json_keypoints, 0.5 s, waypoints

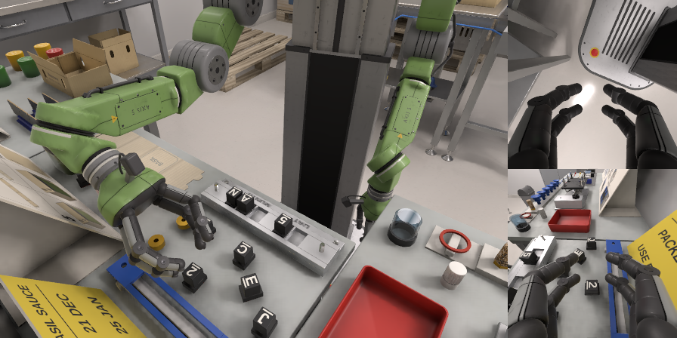R 588 -43 938, 16 84 -52, 98 -18 0, 39, tips 18 -28 147, 18 28 147, -18 28 147, -18 -28 147. L 127 194 577, 0 0 -100, -93 -36 0, 30, tips 18 23 147, 18 -23 146, -18 -23 146, -18 23 146. Base. Camera 802 169 1317, -70 -34 -64, -41 91 -3
{"right": {"points": [568.7, -143.7, 1000.1, 558.3, -37.3, 938.0, 616.8, -48.1, 938.3], "thumb": [18.4, -27.7, 146.8], "index": [18.4, 27.8, 146.9], "middle": [-18.4, 27.9, 146.7], "ring": [-18.4, -27.7, 146.9]}, "left": {"points": [126.5, 194.2, 697.2, 103.1, 184.9, 577.2, 150.0, 203.3, 577.2], "thumb": [18.5, 23.1, 146.5], "index": [18.4, -23.2, 146.4], "middle": [-18.4, -23.2, 146.4], "ring": [-18.4, 23.3, 146.5]}, "base": [0.0, 0.0, 0.000]}

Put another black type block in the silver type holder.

{"right": {"points": [568.1, -142.9, 964.6, 566.6, -38.4, 902.3, 606.1, -45.5, 902.5], "thumb": [18.4, -24.0, 147.2], "index": [18.4, 23.8, 147.1], "middle": [-18.4, 24.3, 146.9], "ring": [-18.4, -23.6, 147.0]}, "left": {"points": [126.8, 194.2, 697.2, 103.5, 185.0, 577.2, 150.2, 203.3, 577.2], "thumb": [18.4, 23.4, 146.9], "index": [18.4, -23.1, 147.1], "middle": [-18.4, -23.1, 147.1], "ring": [-18.4, 23.1, 147.1]}, "base": [0.7, 0.1, 0.001]}
